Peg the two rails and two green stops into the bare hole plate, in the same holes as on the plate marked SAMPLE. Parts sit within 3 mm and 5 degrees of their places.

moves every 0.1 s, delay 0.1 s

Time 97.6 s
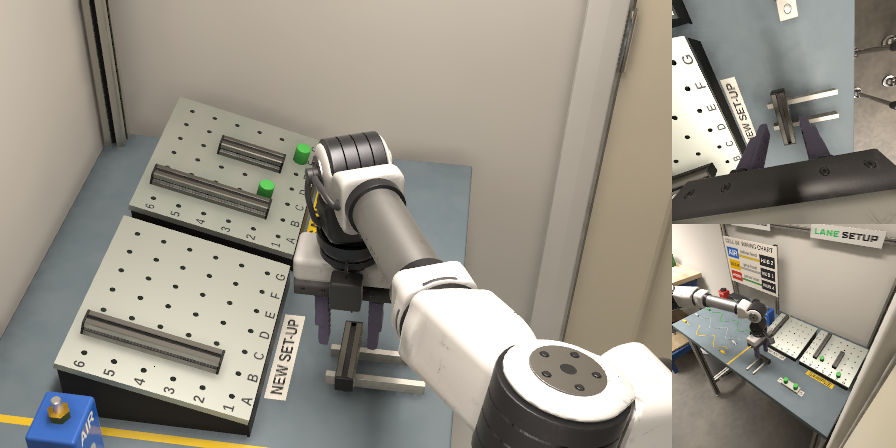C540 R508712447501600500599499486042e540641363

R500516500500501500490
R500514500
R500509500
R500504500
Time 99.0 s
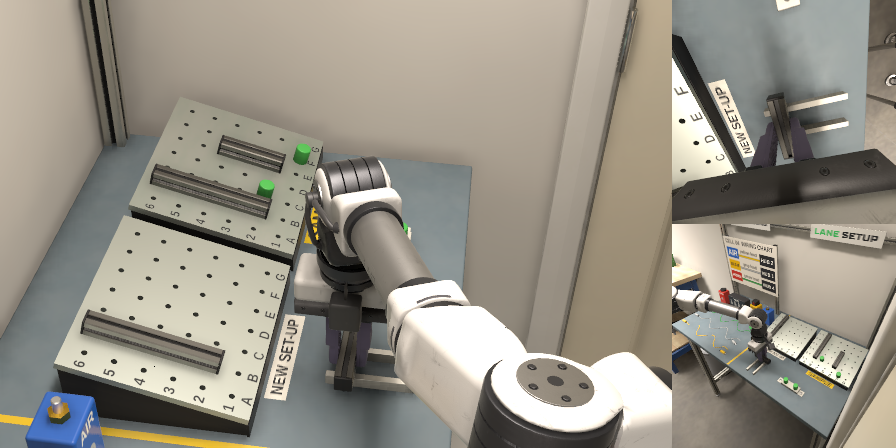C540 R508718447501600500599499485019e539644364

R497479502499507501500
R493478503498513502500
R489481504498517502500
R487485505498518502500
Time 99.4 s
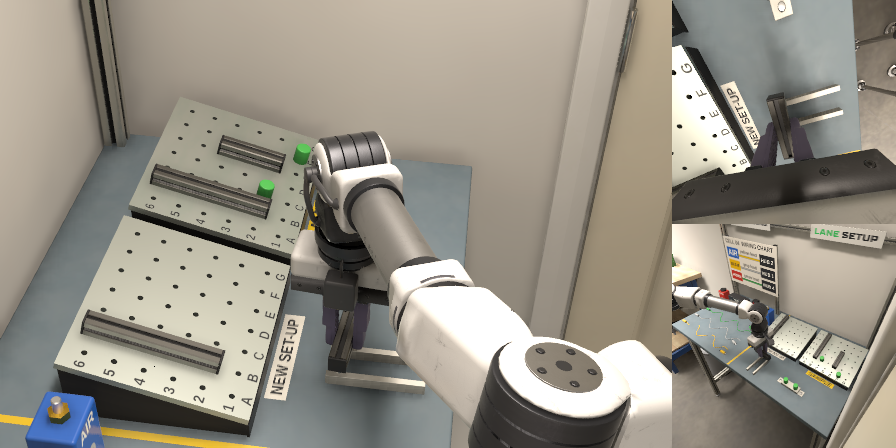C540 R506709448499600498596501472019e539640366

R486490506498519503500
R485492506498519503500
R484493507498519503500
R483494508498519503500
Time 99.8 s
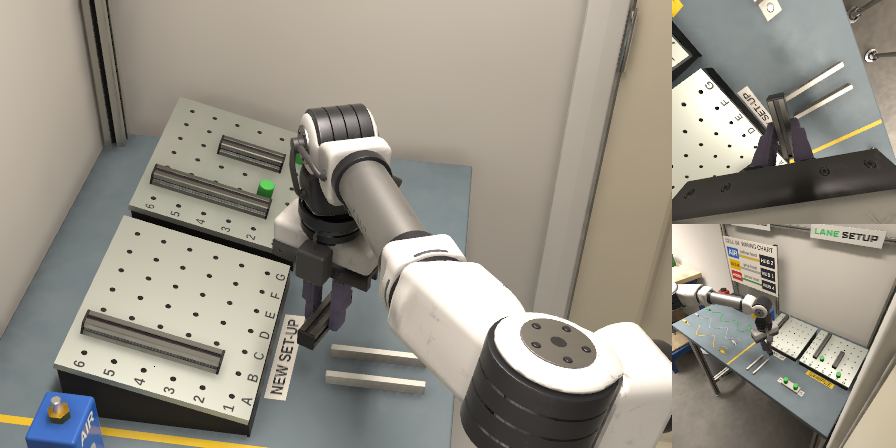C540 R500705450495600496584503446019e538639370

R482495507498519504500
R483496507498519504500
R483496507498519503500
R482497508498519503500
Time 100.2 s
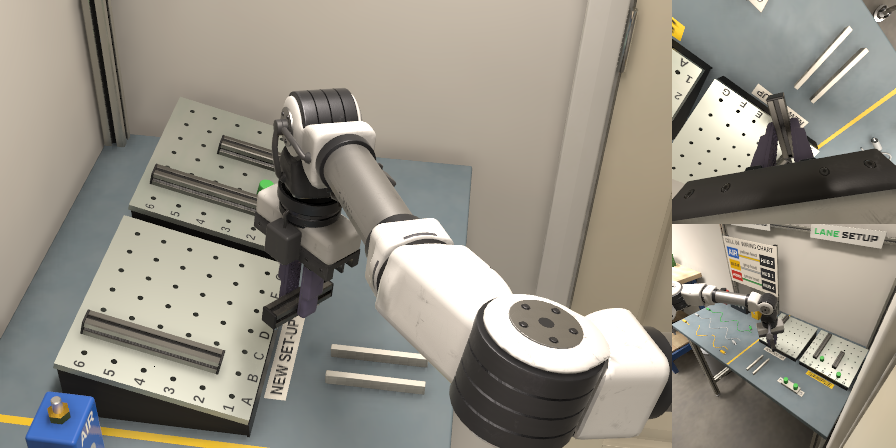C540 R492703453488599496565504424019e536639374

R482498508498519503500
R482498508498519503500
R483498508498520503500
R483498508498520503500
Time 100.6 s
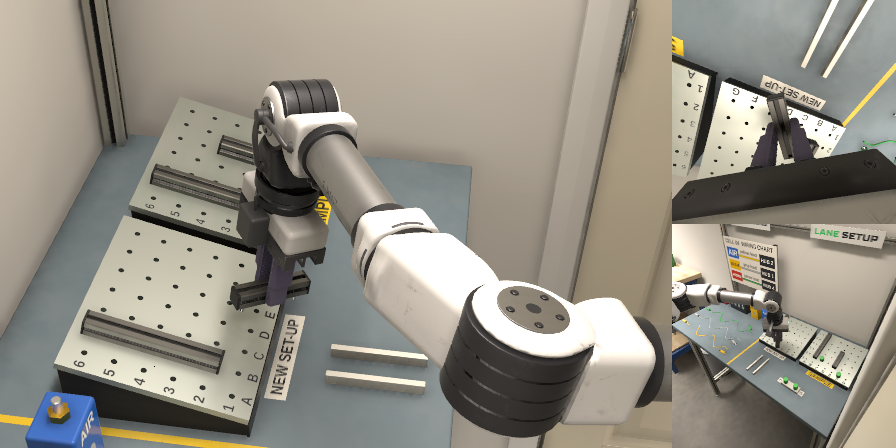C540 R484702457484599497540504408019e535640379

R482498508498519503500
R482497508498519503500
R483498508498519504500
R483499508499519504500
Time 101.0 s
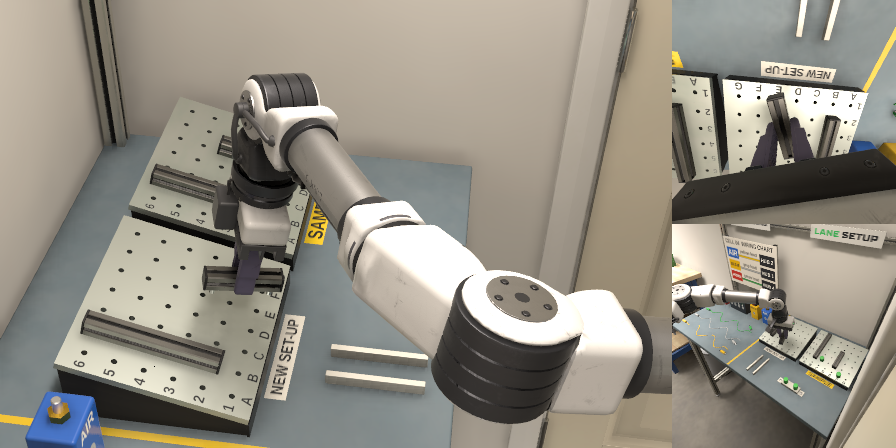C540 R476701460479598500511502401019e534641383

R482502507498517503500
R482505507498514502500
R487509506499509501500
R493510502500504501500
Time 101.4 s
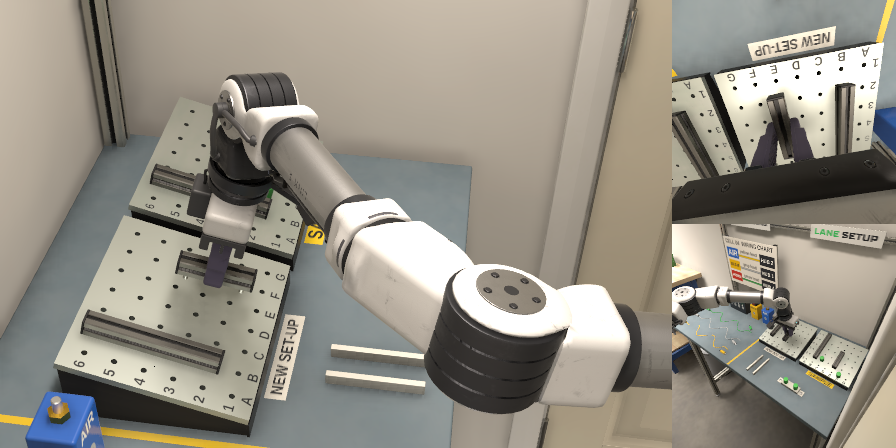C540 R469703463476597503487500401019e533644387

R497506501
R499502500
hold
hold
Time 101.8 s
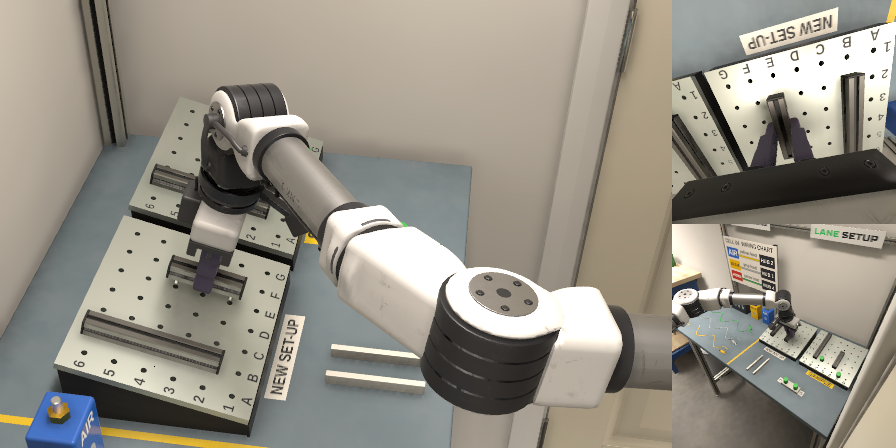C540 R468705464475597503485500401019e533645387

hold
R500501500
R500503500500499500500
R499505500
R498506500
R498507500
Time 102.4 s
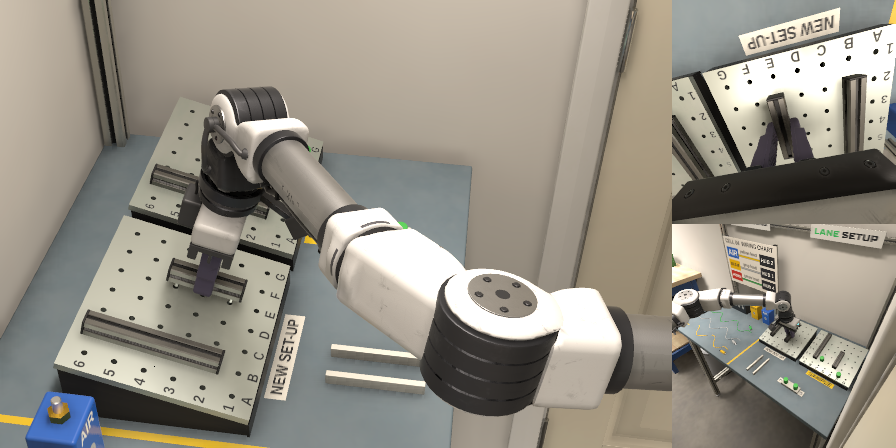C540 R467707464475597503486500401019e532646387

R498507500
R498506500
R499505500
hold
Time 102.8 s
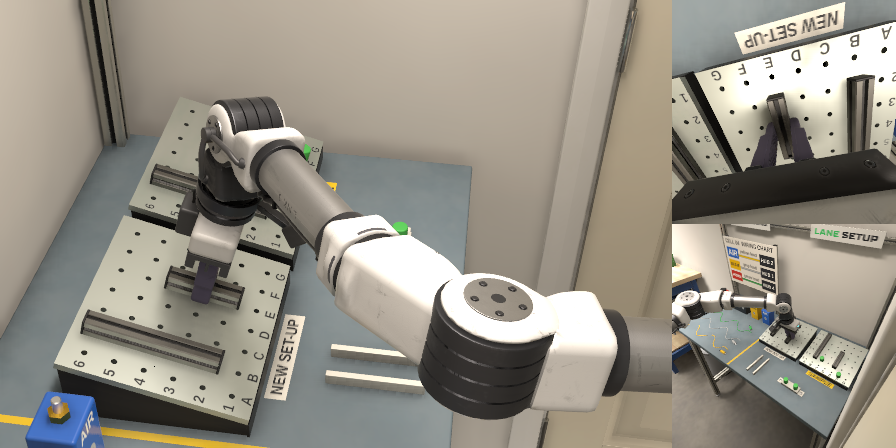C540 R467709464475597503486500401019e532648387

R500502500
R499502500
hold
R499502500500500500513
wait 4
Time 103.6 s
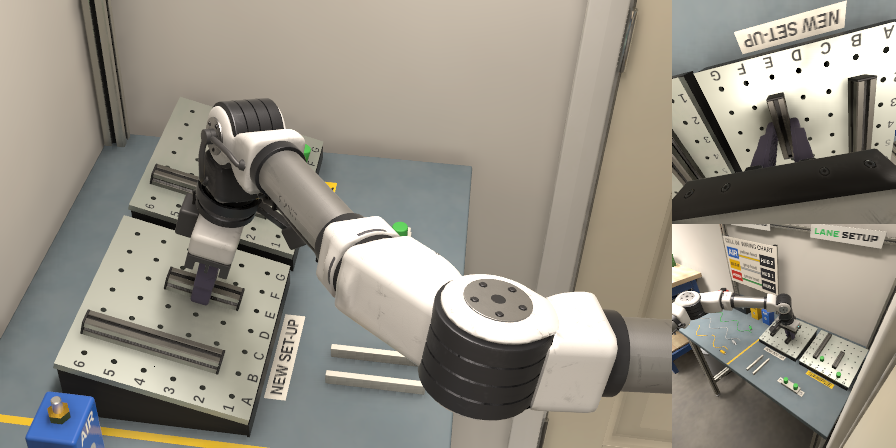C540 R467710464475597503486500401024e532648387

hold
hold
hold
hold
R502495500500500500510
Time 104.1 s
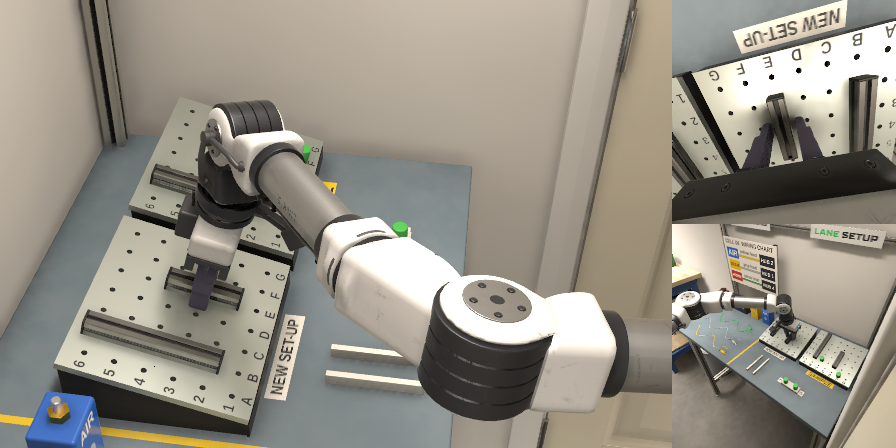C540 R466710464475597503486500401032e532648387

R505488500
R511478501500497499500
R519473504500493497500
R530477509501488496500
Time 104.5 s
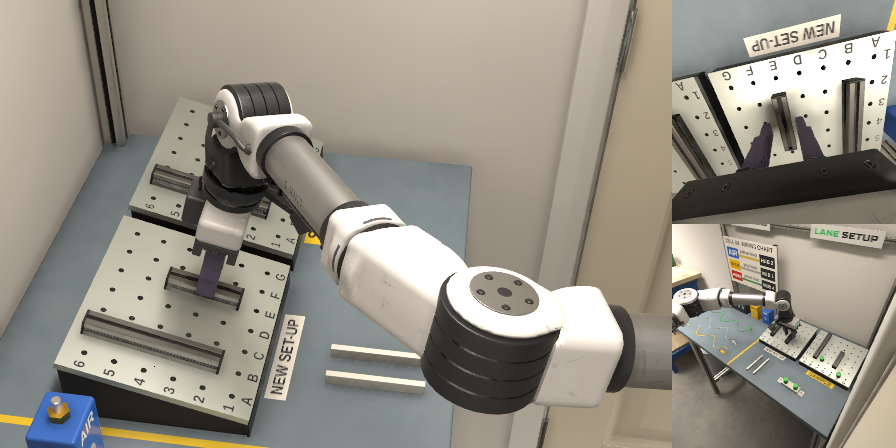C540 R471702464477597502491500400042e533643387

R537485512501485495500
R540494515501484494500
R541500517502483494500
R541505517502483494500
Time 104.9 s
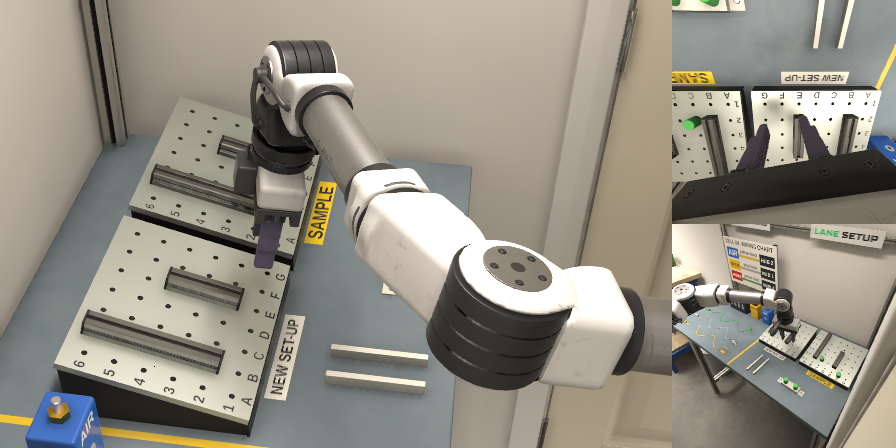C540 R488698471484599500515502401042e534639388

R540507517501484494500
R540509518501484494500
R539510518502483494500
R539510518502483494500
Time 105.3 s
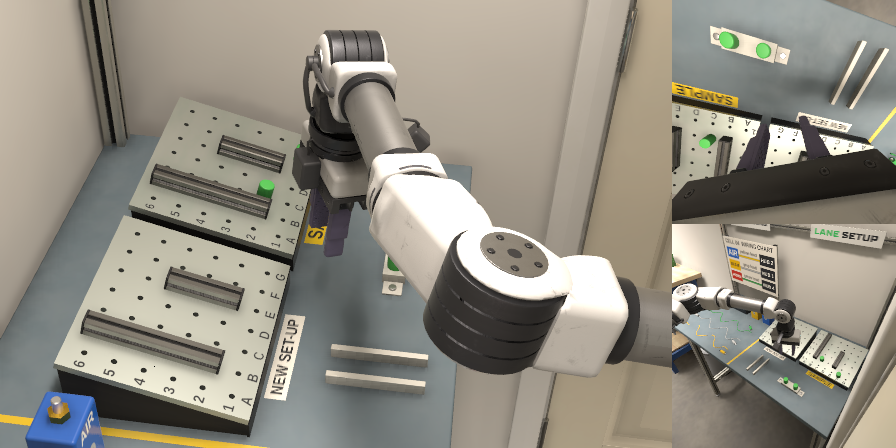C540 R505701478492600499540502408042e533639392

R539510518501484494500
R536513517501486494500
R530516514501489495500
R519516509501494497500
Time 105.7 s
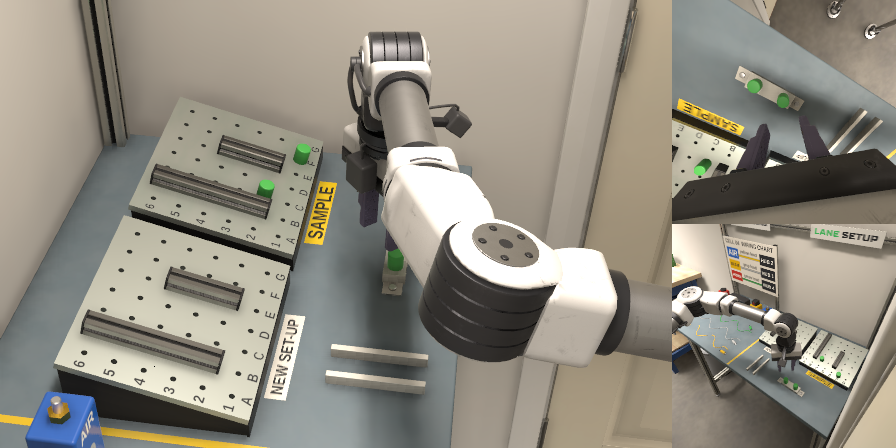C540 R521707486500600499558499419042e533642397

R507513504
R502508501500499500500
hold
hold
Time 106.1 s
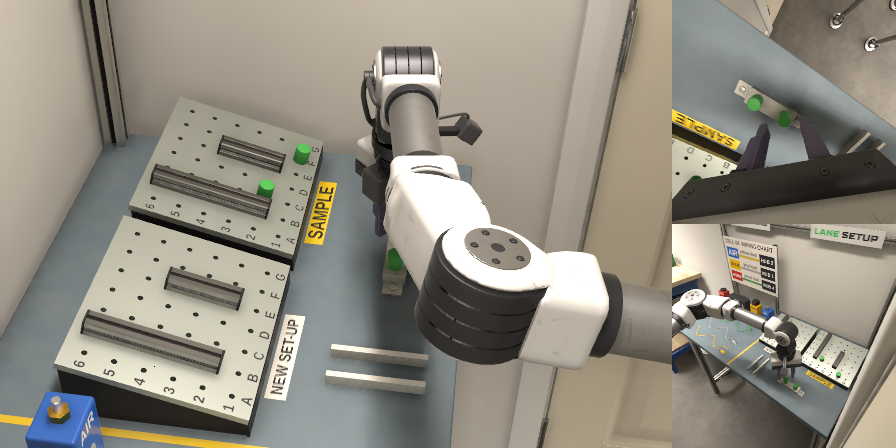C540 R523711487501600499560499420042e532643398

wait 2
R499503500
R499507499
R500513499
R500516500500501500490
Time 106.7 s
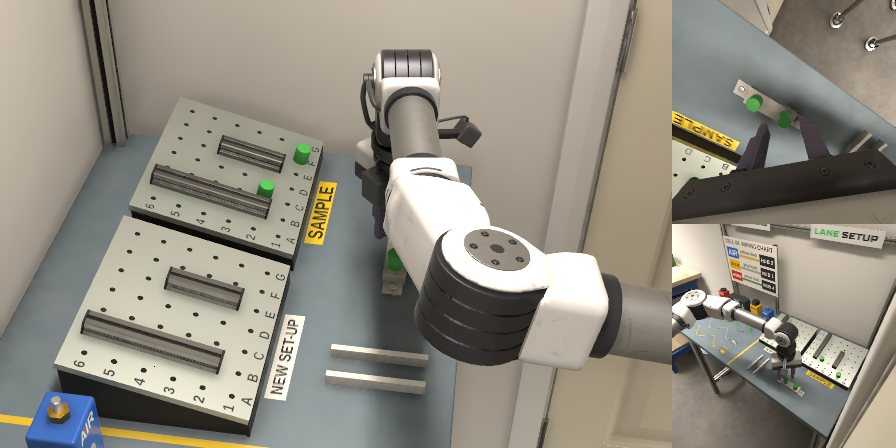C540 R523713486501600499560499420042e532645397

R500514500
R500510500
R500505500
hold
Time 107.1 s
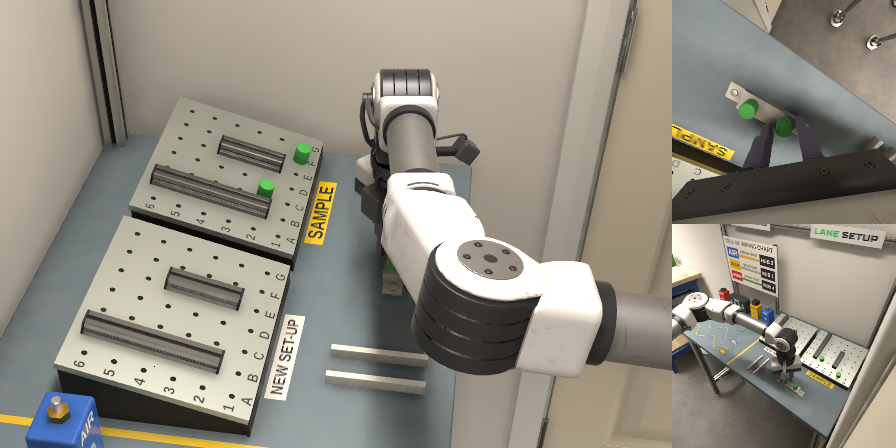C540 R523718486501600499559499420032e532647398

hold
R500500500500500500468
hold
hold
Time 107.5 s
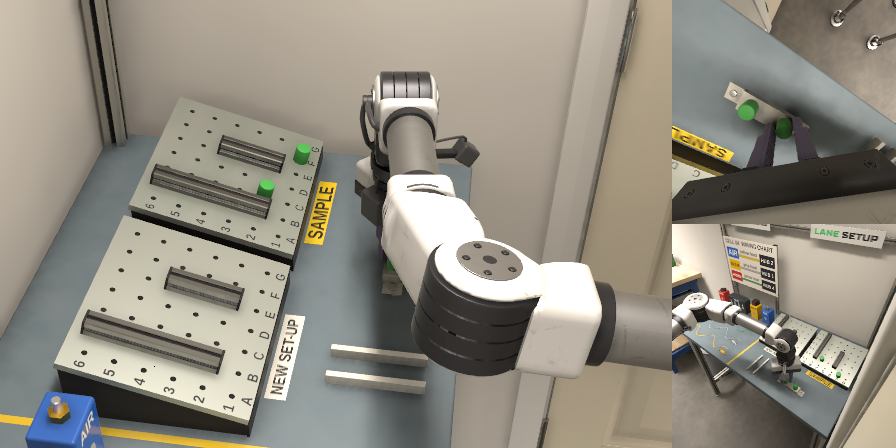C540 R523718486501600499560499420019e532647398

hold
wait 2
R500494500
R499487500
R497480498501500501500
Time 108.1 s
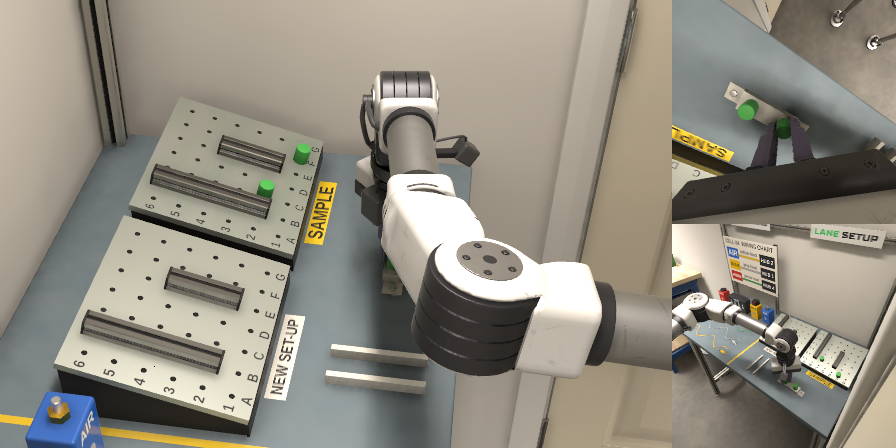C540 R523717487501600499559499420019e532646398

R492475496501500503500
R478473489501500505500
R465476483501499507500
R457483479501499509500
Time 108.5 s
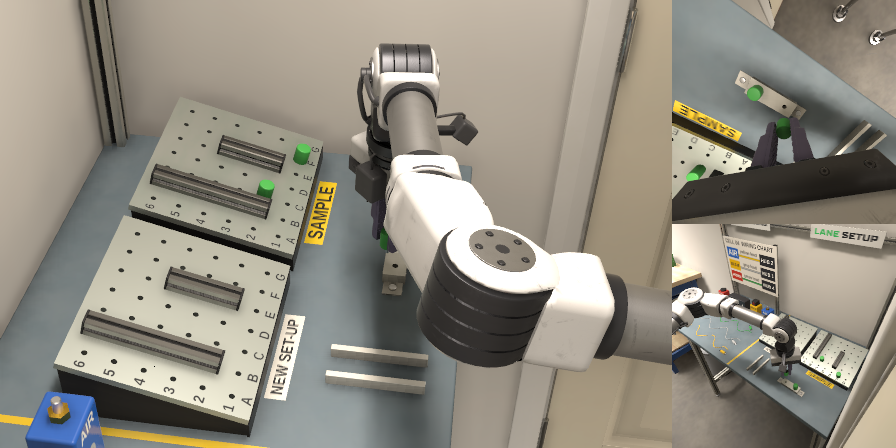C540 R516706483495600501560503420019e533640393

R454489477501500510500
R452495477501500509500
R453500479501500509500
R460508483501500508500
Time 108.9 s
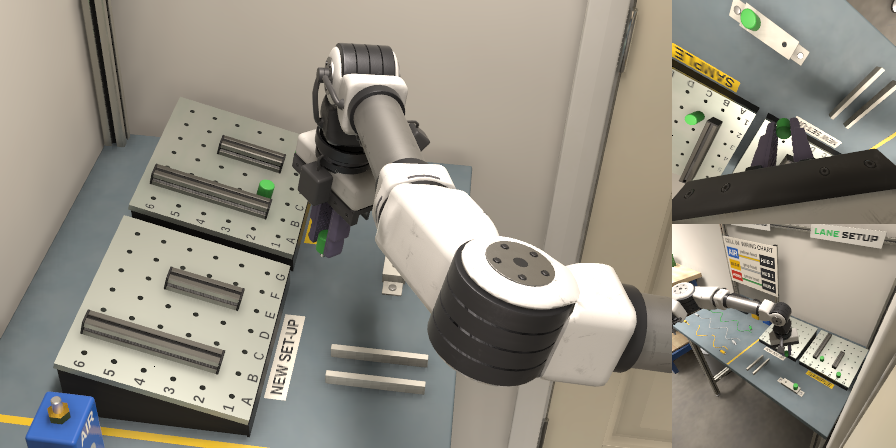C540 R496702473482598502559513420019e534639386

R470515488501500506500
R482516494
R492512499
R498506501500500501500
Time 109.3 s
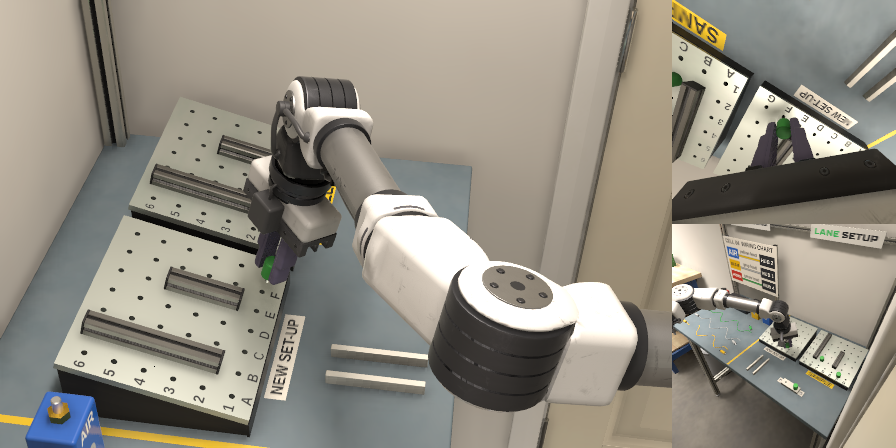C540 R485708469476597503558517420019e534642384

hold
hold
hold
R500500500
hold
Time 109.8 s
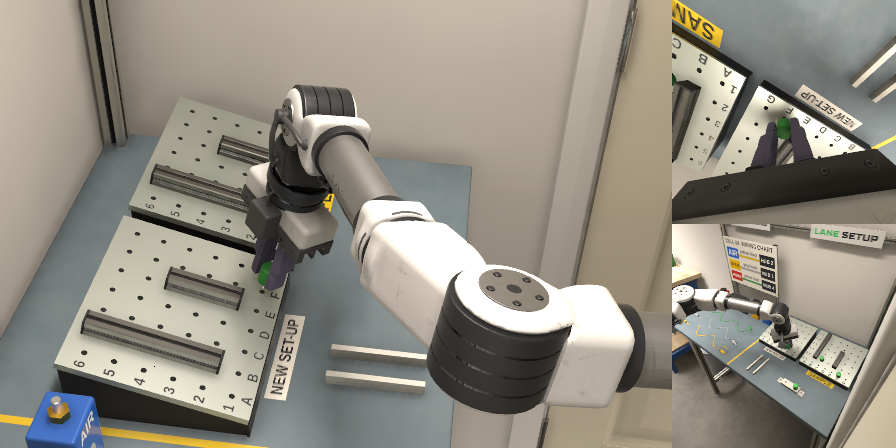C540 R484709469475597503558518420019e534642384

hold
R499503500
R499505500
R498506500
R498506500
R498507500
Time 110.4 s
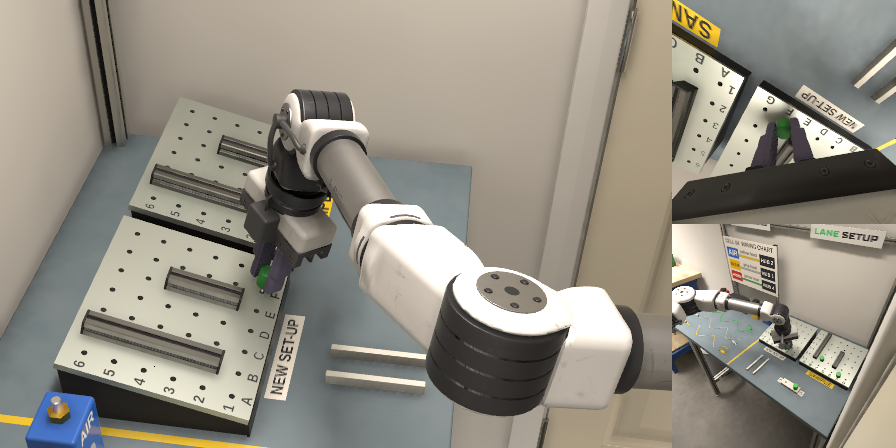C540 R484711469475597503558518420019e533643384

R498508501
R498507501
R499505500
hold
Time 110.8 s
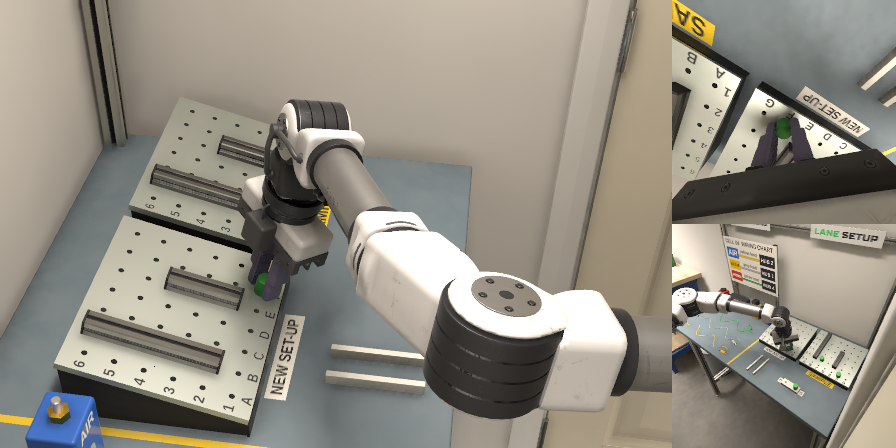C540 R483713469475597503558518420019e533645385

hold
R499502500500500499514
hold
hold
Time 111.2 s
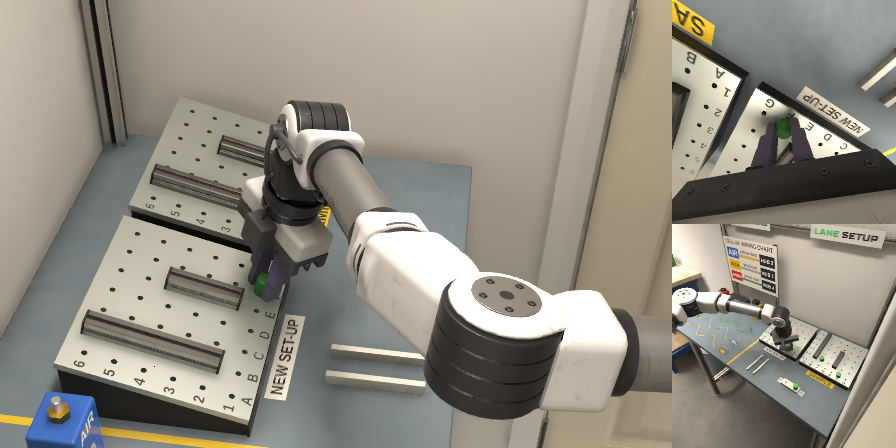C540 R483713469476597503558517420019e533645385

hold
hold
hold
hold
hold
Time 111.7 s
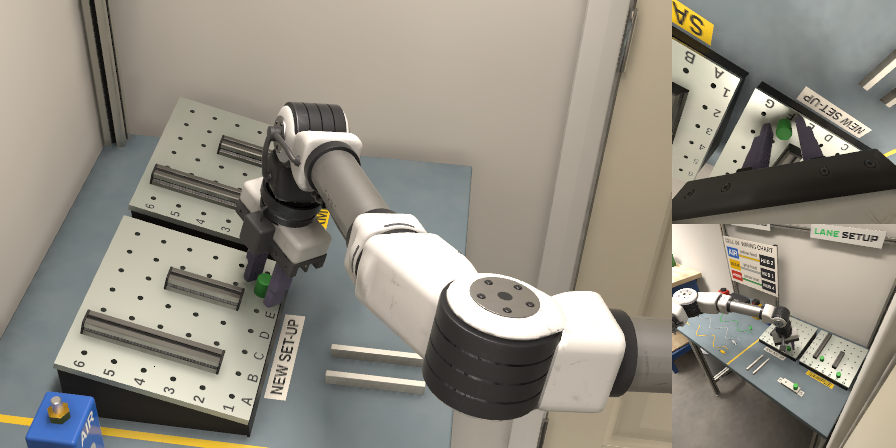C540 R483714469476597503558517420033e533645385

R502494499
R505486500500499500500
R512476503500494499500
R521471507500489497510
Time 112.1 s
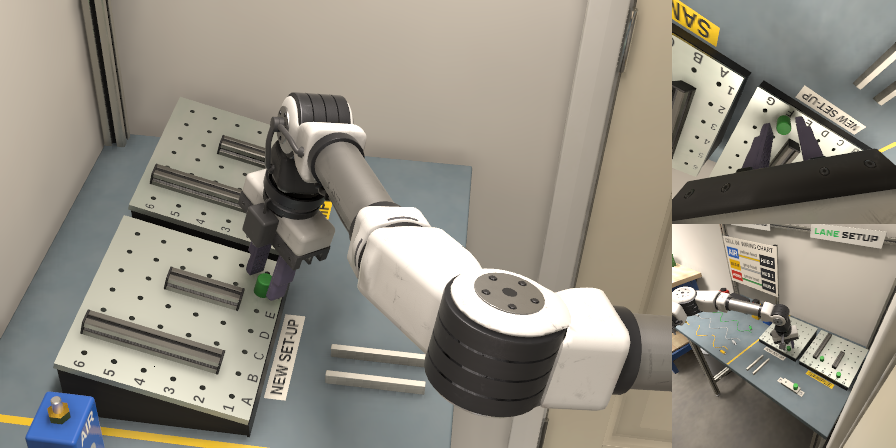C540 R485708470476597503561517423033e534642385

R528476514501486495500
R531485520502483494500
R533494524502482493500
R534499525501482493500
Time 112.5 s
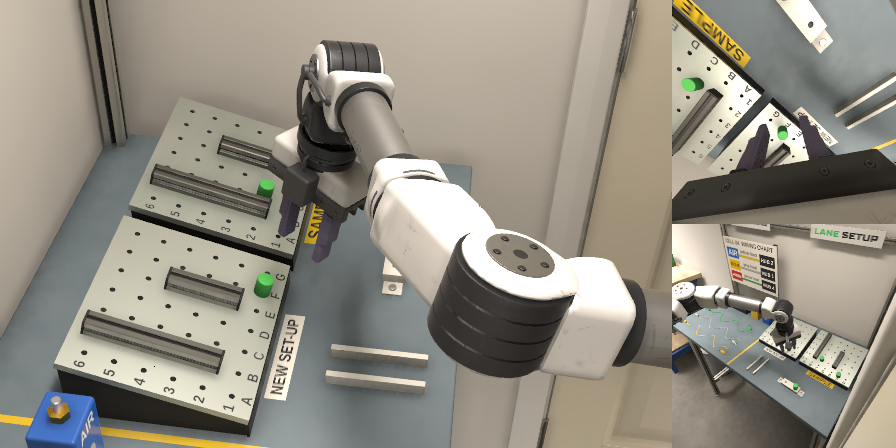C540 R498701478484599500579513440043e534637391

R534504526501482494500e498505523
R533506526502481494500
R532508526502481493500
R532508526502482494500
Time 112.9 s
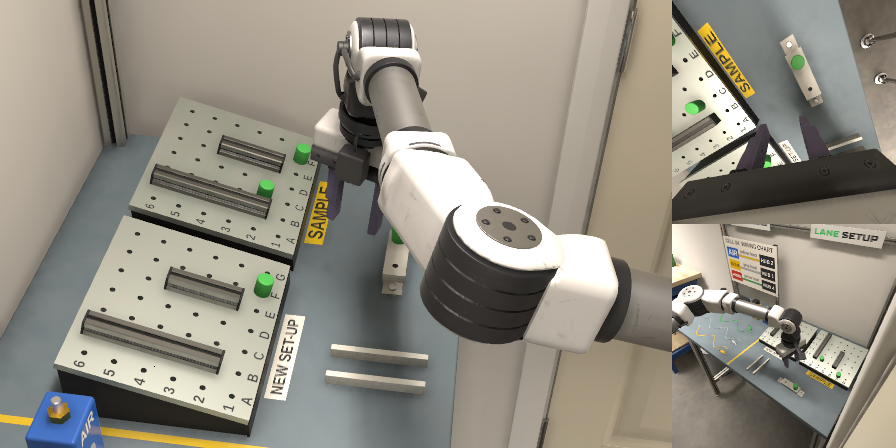C540 R513703489493600499593506465043e533639401

R531511526502484494500
R527513523501486495500
R517515515501490497500
R508514507
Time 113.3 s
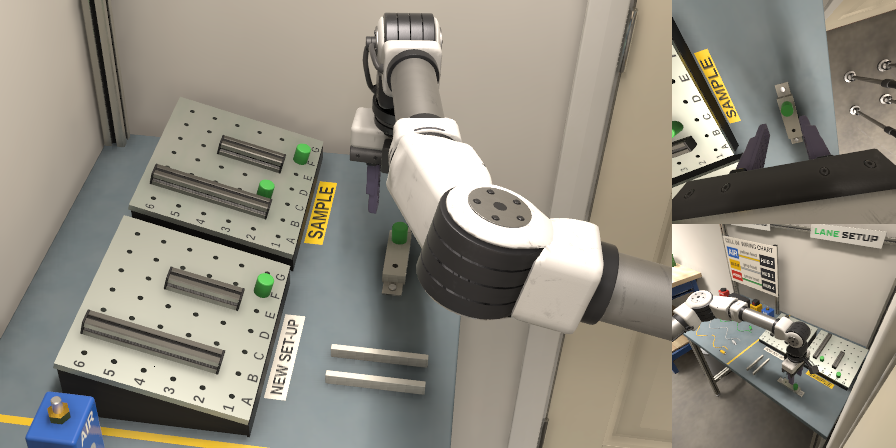C540 R524708498500600499599500485043e533642409

R503509502
R500503500500500499500
hold
hold
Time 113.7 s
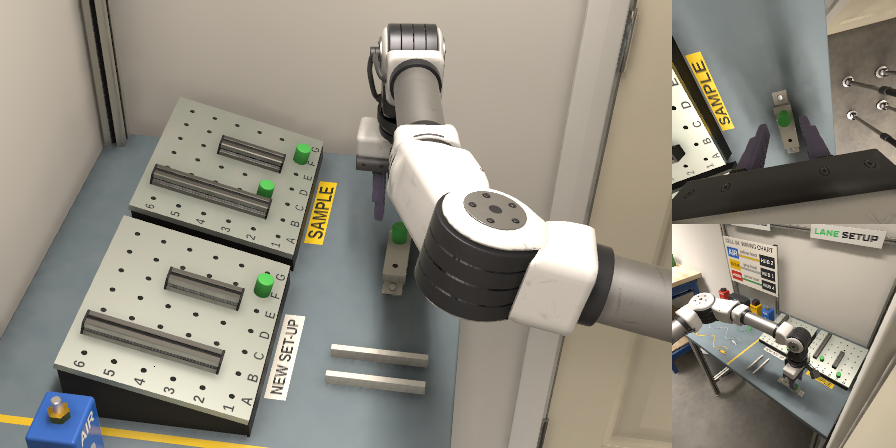C540 R524711499501600500599499486043e533644409

hold
R500503500
R500508500
R500513500
R499516500499500500490
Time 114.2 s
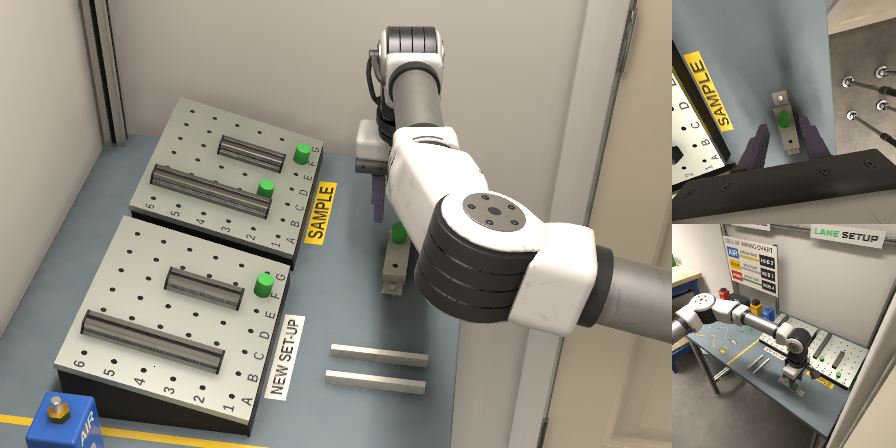C540 R524713499501600500599499486043e533645410

R499514500
R500510500
R500505500
hold
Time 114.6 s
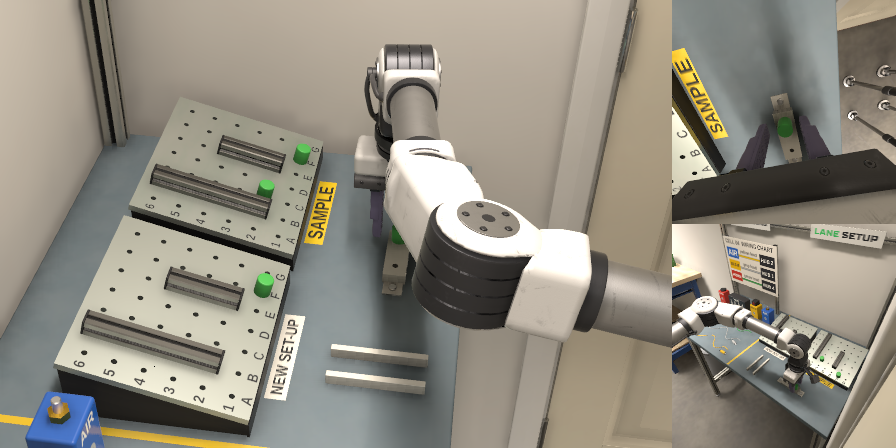C540 R524718499501600499599499486040e532647410

hold
R500500499500500499468
hold
hold
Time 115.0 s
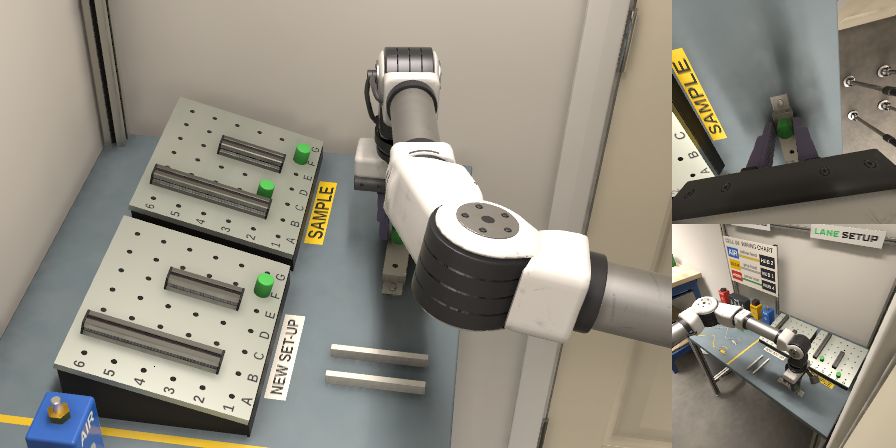C540 R524718499502600499599498486019e532648410

hold
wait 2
R500494500
R499487499
R495480494500500501500
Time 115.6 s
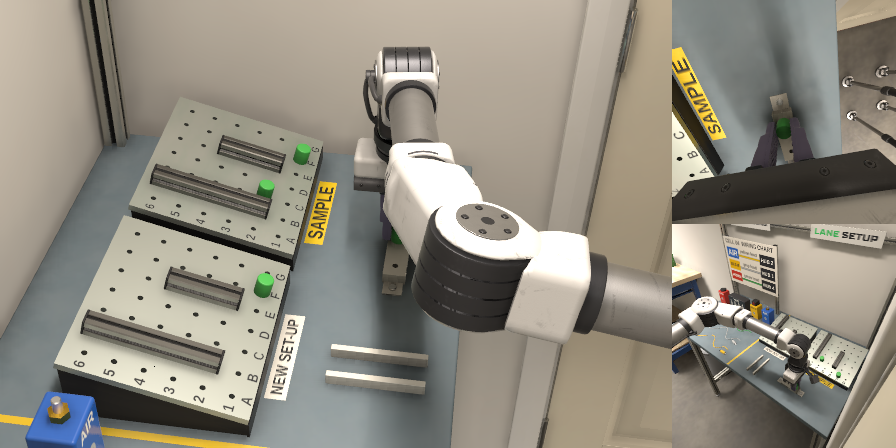C540 R524717499502600499599498486018e533646410

R488477487500500502500
R478480476501500503500
R467486466501500505500
R463491461501500506500
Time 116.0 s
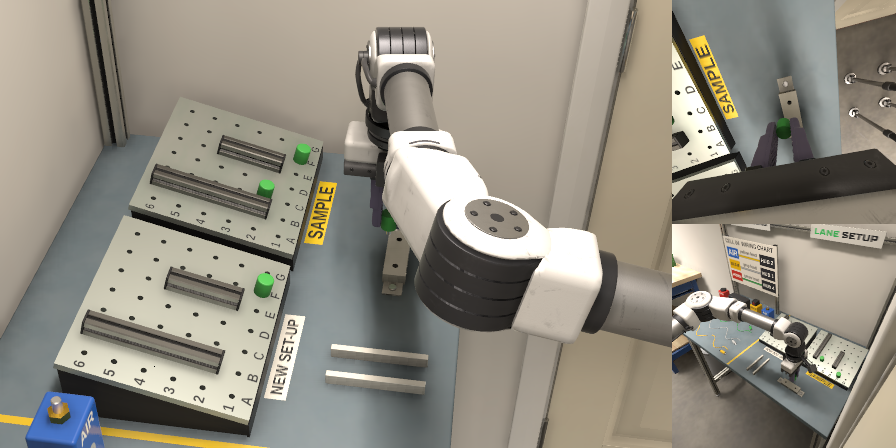C540 R517708491498600500599502486018e533641400

R462494460500500506500
R462495461500500506500
R462495461501500506500
R462495460501500506500
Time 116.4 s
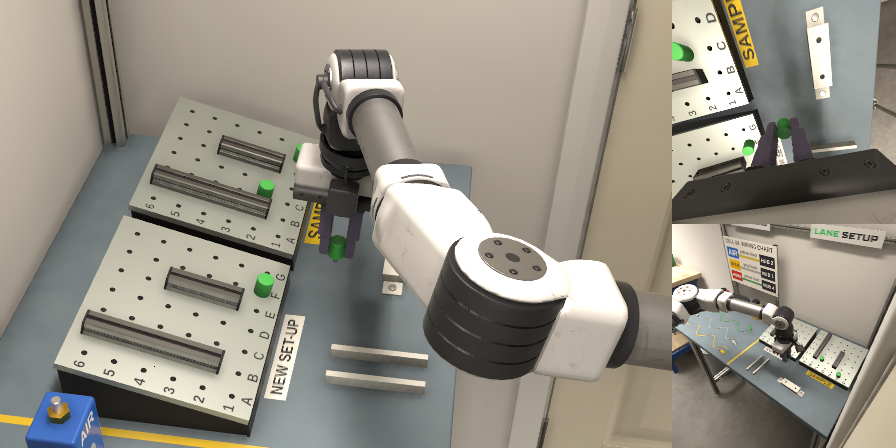C540 R500705474489599501598511486018e534639385

R462495460500500506500
R462495460500500506500
R463495461501500506500
R466499465501500505500
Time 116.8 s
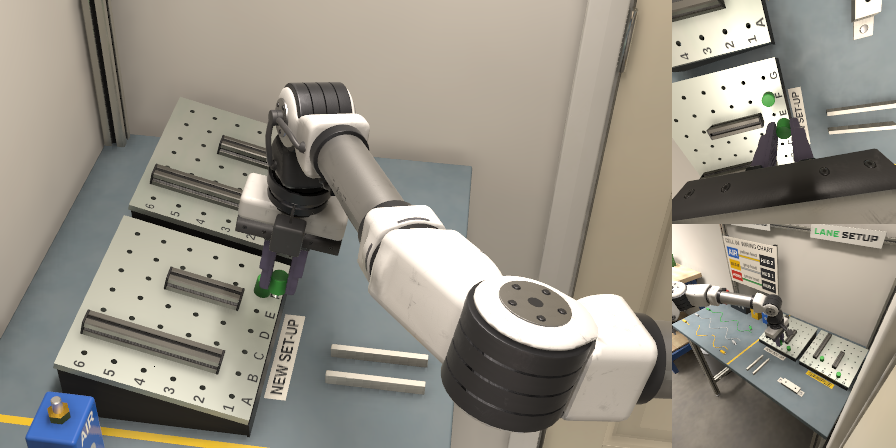C540 R484703456481598502597520486018e537639373

R471505472500500503500
R481509485500500502500
R491510495
R498507499
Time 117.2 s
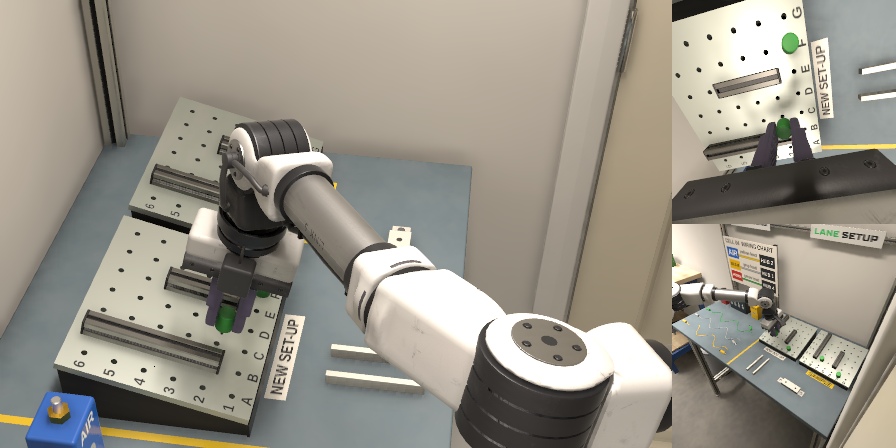C540 R474705446477597503596524486018e537641369

hold
R500500500
hold
hold
R499502501
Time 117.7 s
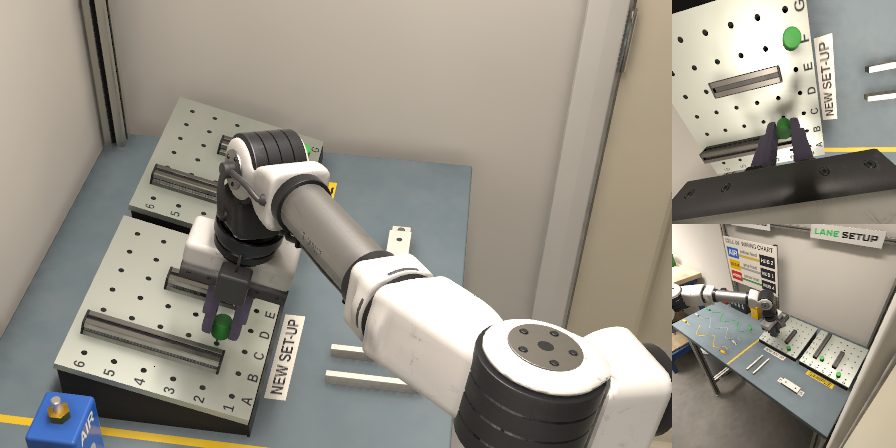C540 R473707446476597503596524486018e537642369

R499504501
R498506501
R498506501
R498506501
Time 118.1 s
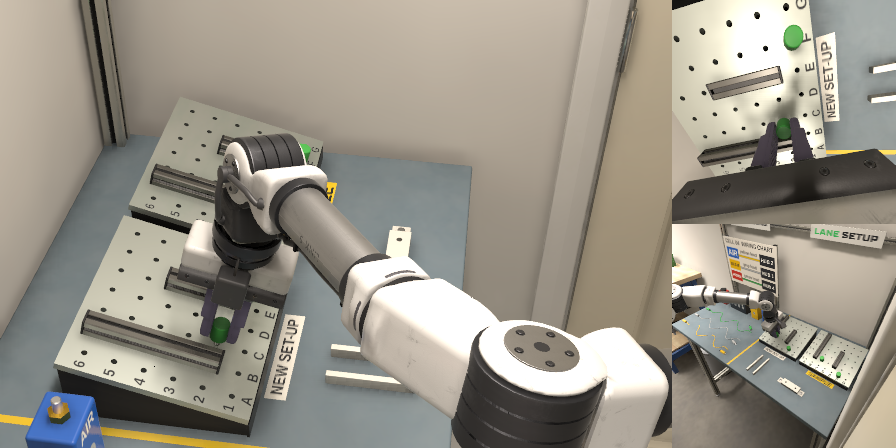C540 R473709446476597503596524486018e537643370

R498507500
R498507500
R499506500
R499503500
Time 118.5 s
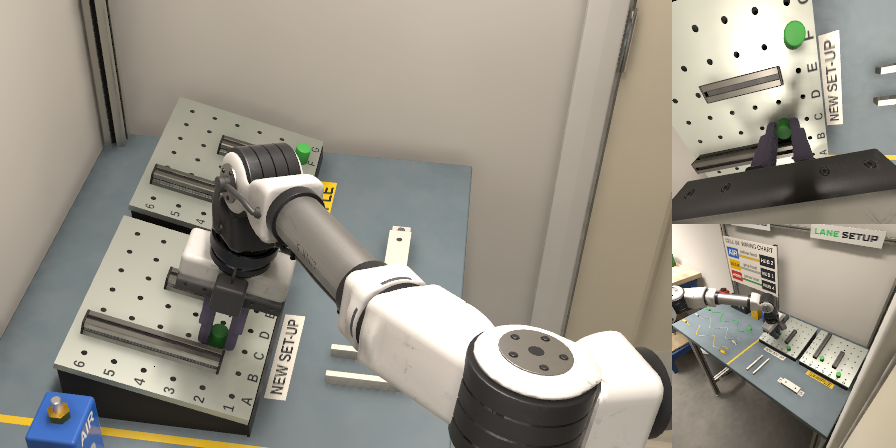C540 R472711447476597503596524486018e536644370

hold
hold
R500502500500500500514
hold
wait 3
